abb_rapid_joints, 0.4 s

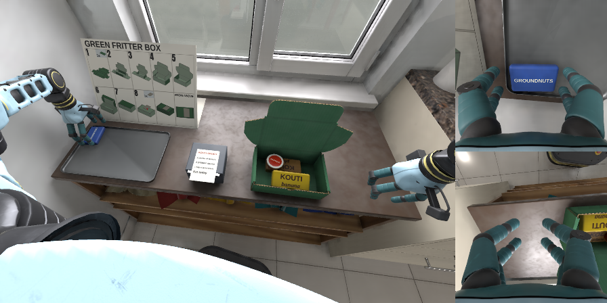R joints 40 75 -41 123 77 -92 -54, 410 -312 872, 9 1 -100, -10 99 0, 34, tips 18 -25 131, 19 25 131, -19 25 131, -19 -25 131. L joints 83 74 -110 47 108 -69 -14, 406 659 775, 0 0 -100, -96 -28 0, 97, tips 18 57 131, 19 -56 131, -19 -57 131, -19 57 131. Torso joints 631. Base. Head 17 56. Camera 121 22 1319, 53 16 -83, 29 -96 0
T_ROB_R: MoveAbsJ [39.7,74.8,-40.8,122.5,77.0,-92.2,-54.4], vmax, fine, tool0;
T_ROB_R: g_MoveTo 33.8;
T_ROB_R: Set_thumb [18.5,-25.1,131.0];
T_ROB_R: Set_index [18.6,24.8,130.7];
T_ROB_R: Set_middle [-18.6,24.7,131.2];
T_ROB_R: Set_ring [-18.6,-25.1,131.3];
T_ROB_L: MoveAbsJ [82.6,73.9,-110.2,46.7,108.0,-69.0,-13.6], vmax, fine, tool0;
T_ROB_L: g_MoveTo 96.8;
T_ROB_L: Set_thumb [18.2,56.9,131.1];
T_ROB_L: Set_index [18.6,-56.2,130.9];
T_ROB_L: Set_middle [-18.6,-56.6,131.0];
T_ROB_L: Set_ring [-18.6,56.9,131.5];
Set_torso [631.4];
Set_base [0.0,0.0,0.0];
Set_head [17.1,56.1];

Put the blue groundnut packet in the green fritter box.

T_ROB_R: g_MoveTo 33.9;
T_ROB_R: Set_index [18.6,25.2,130.8];
T_ROB_R: Set_middle [-18.6,25.3,131.4];
T_ROB_R: Set_ring [-18.6,-25.2,131.4];
T_ROB_L: MoveAbsJ [83.0,78.9,-110.2,54.4,105.7,-67.1,-10.9], vmax, fine, tool0;
T_ROB_L: g_MoveTo 96.9;
T_ROB_L: Set_thumb [18.3,57.0,131.1];
T_ROB_L: Set_index [18.6,-56.5,130.8];
T_ROB_L: Set_middle [-18.6,-56.9,130.9];
T_ROB_L: Set_ring [-18.6,57.0,131.4];
Set_base [-0.1,0.0,0.0];
